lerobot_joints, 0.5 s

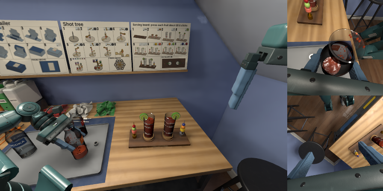R joints 120 29 -72 100 -55 115 -97, 337 -101 406, 0 0 -100, 0 100 0, 110. L joints 106 120 -110 110 128 -80 93, 261 426 125, 24 -70 -67, -95 -31 -2, 57. Torso joints 436. Base. Head 26 29. Camera 111 40 511, 79 38 -48, 43 -90 0
{"right_j1.pos": 120.4, "right_j2.pos": 29.4, "right_j3.pos": -72.0, "right_j4.pos": 99.9, "right_j5.pos": -54.9, "right_j6.pos": 114.7, "right_j7.pos": -97.1, "right_grip.pos": 100, "left_j1.pos": 105.5, "left_j2.pos": 119.9, "left_j3.pos": -110.2, "left_j4.pos": 109.7, "left_j5.pos": 128.1, "left_j6.pos": -80.2, "left_j7.pos": 93.0, "left_grip.pos": 52, "t1.pos": 435.8, "forward.pos": 0.0, "left.pos": 0.0, "turn_left.pos": 0.0, "pan.pos": 25.8, "tilt.pos": 28.6}

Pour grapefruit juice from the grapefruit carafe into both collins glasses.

{"right_j1.pos": 120.5, "right_j2.pos": 29.4, "right_j3.pos": -71.9, "right_j4.pos": 99.8, "right_j5.pos": -54.9, "right_j6.pos": 114.8, "right_j7.pos": -97.2, "right_grip.pos": 100, "left_j1.pos": 104.9, "left_j2.pos": 119.5, "left_j3.pos": -114.7, "left_j4.pos": 108.0, "left_j5.pos": 128.0, "left_j6.pos": -77.7, "left_j7.pos": 89.6, "left_grip.pos": 42, "t1.pos": 434.8, "forward.pos": 0.0, "left.pos": 0.0, "turn_left.pos": 0.0, "pan.pos": 25.8, "tilt.pos": 28.6}
